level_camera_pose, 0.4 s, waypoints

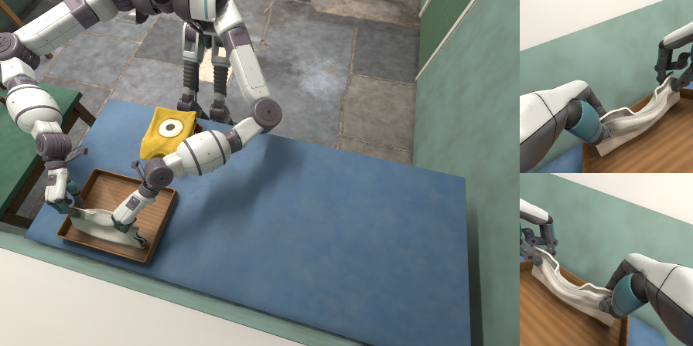R -698 943 260, 15 89 -43, -6 -43 -90, 0, tips 22 44 154, 24 73 155, 9 56 78. L -501 945 204, -35 89 -30, 42 44 80, 0, tips 22 -47 153, 24 -74 155, 9 -56 79. Base. Camera 1053, -2 92 40, 100 2 0
R326736315515589457494457410000t500500500i500500500m500500500 L375736301465589470542544580000t500500500i500500500m500500500 B500500500

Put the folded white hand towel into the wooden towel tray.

R327739320515589457494457410000t500512497i502487496 L376739306465589470542544580000t500489497i502512496
